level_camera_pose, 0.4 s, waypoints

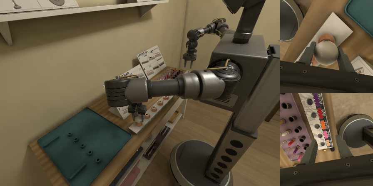R 430 540 1137, 0 100 0, 79 0 -61, 45. L -56 647 586, 0 100 0, -97 0 25, 51. Base. Camera 722, -4 59 81, 100 7 0
R608635534500600500579500439045 L486662396500600500403500525051 B500500500

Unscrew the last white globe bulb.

R607635534 L486662397500600500419500442047
